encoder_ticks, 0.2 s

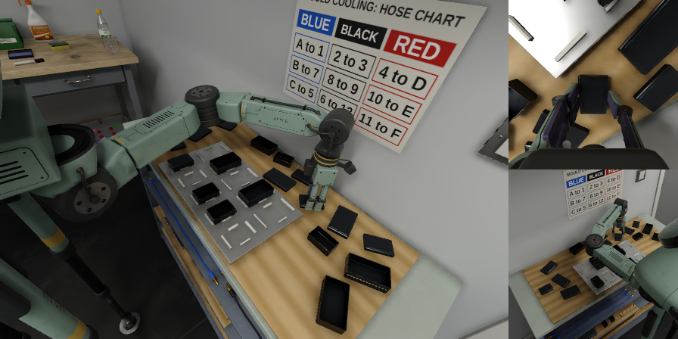R joints -20 98 84 87 -97 -96 153, 742 -226 881, 0 0 -100, 65 76 0, 47. Torso joints 613. Base. Camera 280 -469 1392, 51 57 -65, 78 -62 7
1816,3159,3005,3039,940,955,3789,47,613,0,0,2048

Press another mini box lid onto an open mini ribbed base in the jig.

1817,3166,2995,3035,934,945,3790,38,613,0,0,2048
